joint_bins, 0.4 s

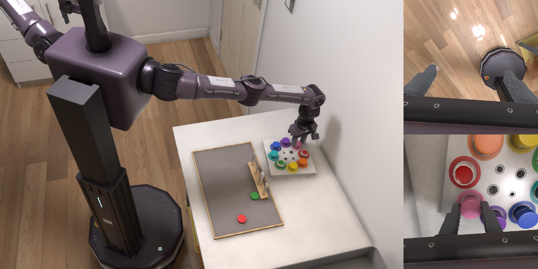R joints 59 54 -70 9 -71 4 -2, 401 -679 51, 0 0 -100, -70 72 0, 33. L joints -20 124 16 103 -75 29 118, 437 422 342, 0 0 -100, 0 -100 0, 110. Torso joints 817. Base. Camera -688 -643 1302, 59 23 -77, 38 -92 2

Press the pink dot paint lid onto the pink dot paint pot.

129 128 75 141 142 172 159 109 124 127 128 129 131 125 130 255 134 128 128 128
